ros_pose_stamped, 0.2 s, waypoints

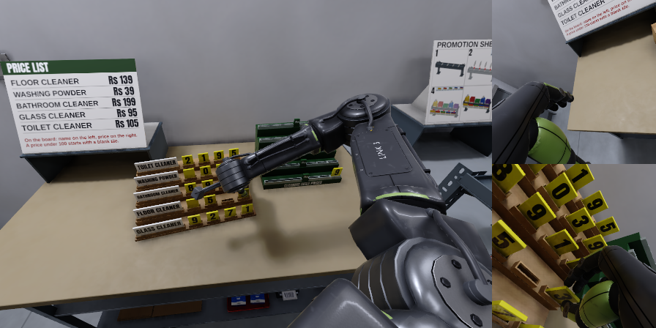R 463 -308 76, -7 -34 -94, 93 -36 6, 16, tips 15 31 124, 24 63 126, 7 63 125, -10 40 66, -22 39 60. L 450 276 335, 0 0 -100, -100 0 0, 96, tips 15 12 123, 21 -106 124, 4 -106 125, -13 -107 122, -28 -104 102. Base. Head -36 40. Camera 91 -50 569, 62 -45 -64, -59 -81 0
right_pose: {position: {x: 0.4628, y: -0.3080, z: 0.0758}, orientation: {x: 0.815, y: 0.553, z: -0.125, w: 0.122}}
right_gripper: {position: 0.0163}
right_thumb: {thumb_x: 0.0150, thumb_y: 0.0314, thumb_z: 0.1240}
right_index: {index_x: 0.0239, index_y: 0.0629, index_z: 0.1257}
right_middle: {middle_x: 0.0069, middle_y: 0.0626, middle_z: 0.1251}
right_ring: {ring_x: -0.0099, ring_y: 0.0404, ring_z: 0.0662}
right_little: {little_x: -0.0215, little_y: 0.0387, little_z: 0.0596}
left_pose: {position: {x: 0.4501, y: 0.2759, z: 0.3351}, orientation: {x: 0.707, y: -0.707, z: -0.001, w: 0.001}}
left_gripper: {position: 0.0960}
left_thumb: {thumb_x: 0.0151, thumb_y: 0.0120, thumb_z: 0.1231}
left_index: {index_x: 0.0211, index_y: -0.1057, index_z: 0.1242}
left_middle: {middle_x: 0.0040, middle_y: -0.1062, middle_z: 0.1253}
left_ring: {ring_x: -0.0125, ring_y: -0.1069, ring_z: 0.1215}
left_little: {little_x: -0.0281, little_y: -0.1044, little_z: 0.1022}
base: {forward: 0.0000, left: 0.0000, turn_left: 0.000}
head: {pan: -0.625, tilt: 0.699}

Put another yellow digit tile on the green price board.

right_pose: {position: {x: 0.4633, y: -0.3076, z: 0.0720}, orientation: {x: 0.813, y: 0.556, z: -0.124, w: 0.123}}
right_gripper: {position: 0.0039}
right_thumb: {thumb_x: 0.0151, thumb_y: 0.0369, thumb_z: 0.1240}
right_index: {index_x: 0.0239, index_y: 0.0546, index_z: 0.1250}
right_middle: {middle_x: 0.0061, middle_y: 0.0541, middle_z: 0.1253}
right_ring: {ring_x: -0.0099, ring_y: 0.0405, ring_z: 0.0658}
right_little: {little_x: -0.0213, little_y: 0.0387, little_z: 0.0597}
left_pose: {position: {x: 0.4508, y: 0.2759, z: 0.3351}, orientation: {x: 0.707, y: -0.707, z: 0.000, w: 0.001}}
base: {forward: 0.0001, left: 0.0003, turn_left: 0.000}
head: {pan: -0.619, tilt: 0.698}
